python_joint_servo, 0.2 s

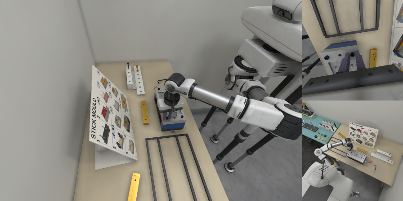R joints -77 109 84 122 71 85 -138, 628 92 970, 0 0 -100, 100 6 0, 18. Torso joints 613. Base. Camera 813 497 1564, -16 -65 -74, -98 18 5
arm.servo_j([-1.348, 1.904, 1.468, 2.127, 1.231, 1.476, -2.416])
arm.gripper.move(0.018)
torso.move(0.613)
base.move(0.000, 0.000, 0.000)

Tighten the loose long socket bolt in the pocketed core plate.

arm.servo_j([-1.350, 1.905, 1.468, 2.132, 1.235, 1.474, -2.426])
arm.gripper.move(0.002)
